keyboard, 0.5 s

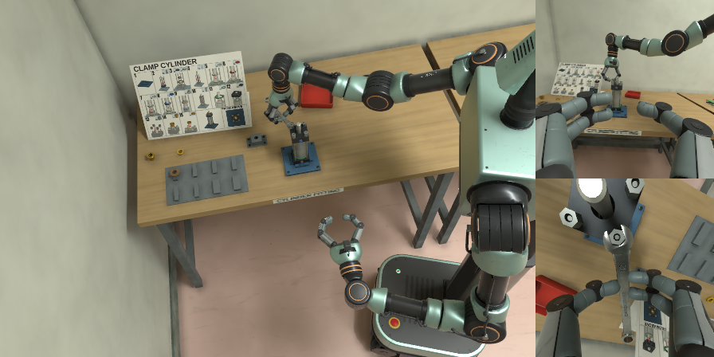R -66 1296 1096, -5 100 -3, -85 -6 -53, 8, tips 0 -14 129, 12 11 131, -12 11 130. L 92 1237 662, -16 -11 98, 99 0 16, 29, tips 0 24 129, 12 -23 131, -12 -23 131. Base. Camera 2317, -7 84 54, 100 9 0

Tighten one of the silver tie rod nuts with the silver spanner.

R> a2 r1 q1 x8 L> x1
